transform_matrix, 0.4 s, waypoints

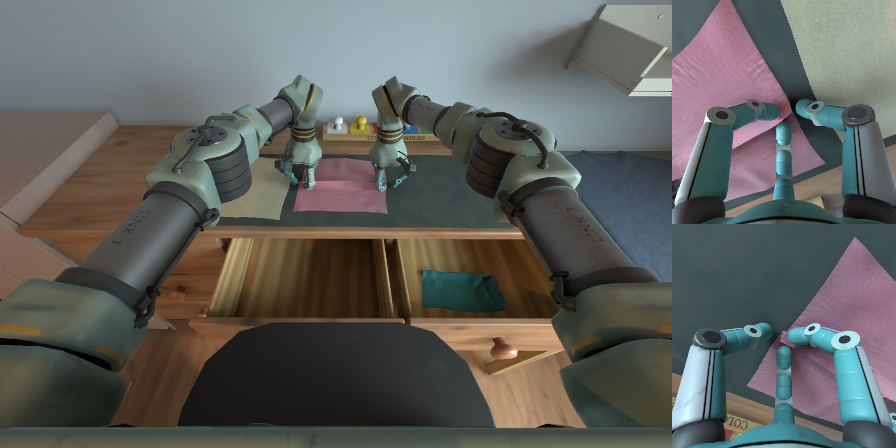R 660 -140 888, 0 -8 -100, 5 100 -8, 19, tips 0 -23 143, 12 7 140, -13 8 140. L 669 92 888, 0 9 -100, 4 100 9, 19, tips 0 23 143, 13 -7 140, -12 -7 140. Base. Head 0 50. Camera 106 0 1389, 63 0 -78, 0 -100 0
right matrix: -0.999 0.047 -0.004 0.660 0.047 0.995 -0.084 -0.140 0.000 -0.084 -0.996 0.888; gripper: 0.019; thumb: 0.000 -0.023 0.143; index: 0.012 0.007 0.140; middle: -0.013 0.008 0.140
left matrix: -0.999 0.043 0.001 0.669 0.043 0.995 0.089 0.092 0.003 0.089 -0.996 0.888; gripper: 0.019; thumb: 0.000 0.023 0.143; index: 0.013 -0.007 0.140; middle: -0.012 -0.007 0.140
base: 0.000 0.000 0.000
head: 0.000 0.880

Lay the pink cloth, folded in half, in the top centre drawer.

right matrix: -0.999 0.046 -0.002 0.659 0.046 0.995 -0.084 -0.139 -0.002 -0.084 -0.996 0.889; gripper: 0.059; thumb: 0.000 -0.034 0.147; index: 0.035 0.020 0.148; middle: -0.034 0.020 0.148
left matrix: -0.999 0.043 0.003 0.668 0.044 0.995 0.089 0.092 0.000 0.089 -0.996 0.890; gripper: 0.058; thumb: 0.000 0.034 0.147; index: 0.034 -0.020 0.148; middle: -0.034 -0.019 0.148
